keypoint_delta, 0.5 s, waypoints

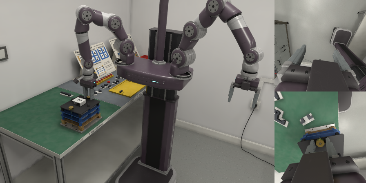R -280 673 1316, 0 100 0, 87 0 -49, 38. L 509 494 967, 0 100 0, -88 0 48, 94. Base. Camera 817, 2 43 90, 100 -4 0

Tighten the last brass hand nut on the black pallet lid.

R500500500492500468507500531 L500500500 B500500500
